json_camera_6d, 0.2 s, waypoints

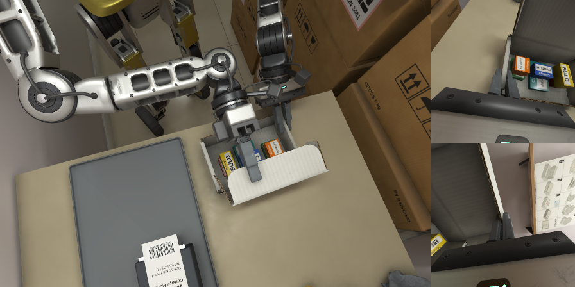R 71 57 451, 31 95 -5, 7 -8 -99, 2. L 174 -43 622, 25 87 42, -94 31 -10, 9. Base. Camera 642, 1 -27 -96
{"right": {"position": [0.071, 0.057, 0.451], "rotation": [0.948, -0.304, 0.095, 0.074, -0.078, -0.994], "gripper": 0.002}, "left": {"position": [0.174, -0.043, 0.622], "rotation": [0.216, 0.371, -0.903, -0.945, 0.313, -0.097], "gripper": 0.009}, "base": [0.000, 0.000, 0.000]}

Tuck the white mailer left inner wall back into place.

{"right": {"position": [0.067, 0.050, 0.448], "rotation": [0.951, -0.296, 0.094, 0.117, 0.062, -0.991], "gripper": 0.000}, "left": {"position": [0.174, -0.043, 0.622], "rotation": [0.214, 0.376, -0.902, -0.946, 0.310, -0.095], "gripper": 0.009}, "base": [0.000, 0.000, 0.000]}
